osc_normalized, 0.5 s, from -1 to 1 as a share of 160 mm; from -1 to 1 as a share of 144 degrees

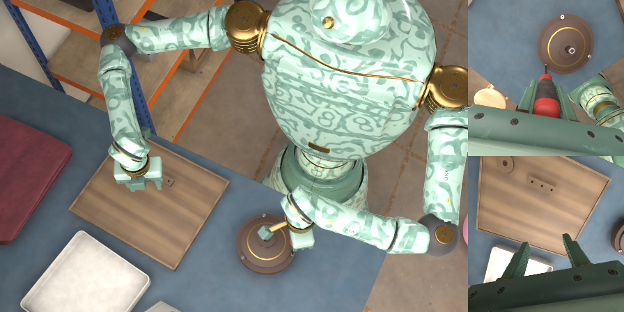R 433 -369 189, 0 0 -100, -45 89 0, 58. L 413 33 190, 0 0 -100, -84 -53 0, 29. Base. Camera 855 114 1545, -39 -20 -90, -40 92 -4

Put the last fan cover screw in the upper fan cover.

[0.000, 0.000, 0.000, 0.000, 0.000, 0.000, -0.05, -0.007, -0.003, 0.058, 0.000, -0.003, 0.115, 0.66, 0.000, 0.000, 0.000]
